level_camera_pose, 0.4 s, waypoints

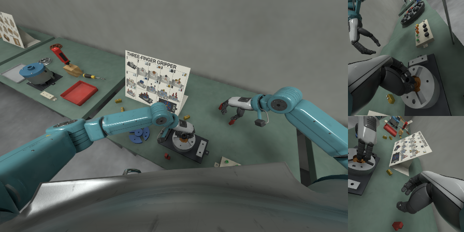R 269 479 306, 1 100 0, -64 0 77, 30, tips 15 24 124, 24 69 126, 7 69 125. L 51 558 228, 0 100 0, -100 0 -8, 21, tips 16 -29 124, 24 -66 125, 6 -65 125. Base. Camera 651, 0 85 53, 100 0 0
R567620327501600500436500577030t500500500i500500500m500500500 L513639307500600500400500492021t500500500i500500500m500500500 B500500500

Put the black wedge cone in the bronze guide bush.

R567620326501600500436500577031 L513641307501600500400501493006t501493498i499503500m500503499
